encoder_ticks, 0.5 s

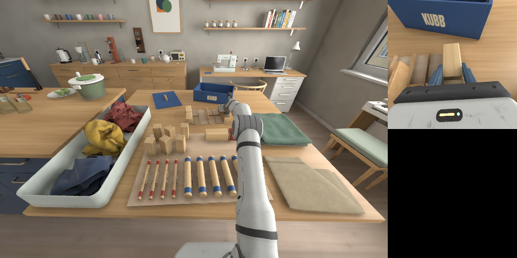R joints 8 59 50 28 19 -34, 958 -84 882, 81 5 -59, 7 -100 1, 45. Torso joints 361. Base. Head 0 37. Camera 11 150 1407, 80 -1 -60, -1 -100 0
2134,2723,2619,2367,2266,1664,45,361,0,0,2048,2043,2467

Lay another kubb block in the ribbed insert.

2134,2725,2619,2369,2264,1662,60,361,0,0,2048,2043,2467
